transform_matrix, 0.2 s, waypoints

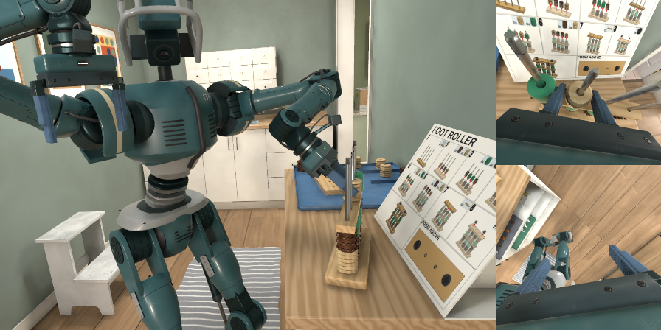R 259 -326 345, 0 0 -100, 0 -100 0, 110. L 526 120 159, 68 26 -68, 35 -94 0, 47. Base. Camera 841 -560 408, -66 71 -25, 74 67 -7
right matrix: 1.000 0.000 0.000 0.259 0.000 -1.000 0.000 -0.326 0.000 0.000 -1.000 0.345; gripper: 0.110
left matrix: 0.641 0.351 0.683 0.526 0.239 -0.936 0.257 0.120 0.730 -0.002 -0.684 0.159; gripper: 0.047
base: 0.000 0.000 0.000

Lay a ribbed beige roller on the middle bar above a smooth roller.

right matrix: 1.000 0.000 0.001 0.259 0.000 -1.000 0.000 -0.326 0.001 0.000 -1.000 0.345
left matrix: 0.641 0.350 0.683 0.516 0.239 -0.937 0.256 0.117 0.730 -0.001 -0.684 0.163
